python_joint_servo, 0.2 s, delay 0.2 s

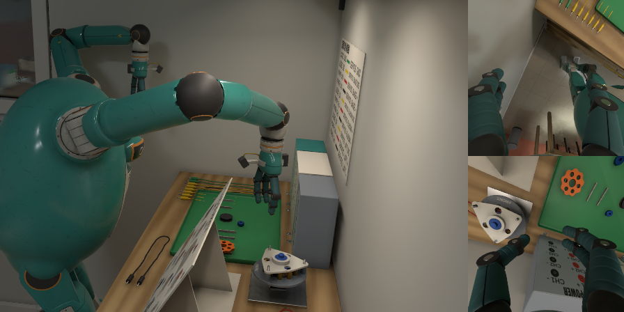R joints 124 81 -115 104 -69 70 133, 464 -311 179, 2 1 -100, 7 100 2, 51, tips 0 -35 145, 12 34 146, -12 34 147. L joints 87 123 -50 132 -55 96 -53, 253 375 298, 0 0 -100, 0 -100 0, 126, tips 0 75 145, 12 -74 147, -12 -74 147. Torso joints 468. Base. Camera -59 -1386 691, 35 88 -31, 94 -34 7
right.servo_j([2.159, 1.407, -2.006, 1.820, -1.200, 1.229, 2.319])
right.gripper.move(0.051)
right.move_thumb(0.000, -0.035, 0.145)
right.move_index(0.012, 0.034, 0.146)
right.move_middle(-0.012, 0.034, 0.147)
left.servo_j([1.512, 2.147, -0.866, 2.306, -0.963, 1.678, -0.925])
left.gripper.move(0.126)
left.move_thumb(0.000, 0.075, 0.145)
left.move_index(0.012, -0.074, 0.147)
left.move_middle(-0.012, -0.074, 0.147)
torso.move(0.468)
base.move(0.000, 0.000, 0.000)

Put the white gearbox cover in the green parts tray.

right.servo_j([2.100, 1.573, -2.083, 1.725, -1.228, 1.201, 2.778])
left.servo_j([1.511, 2.147, -0.867, 2.306, -0.964, 1.678, -0.926])
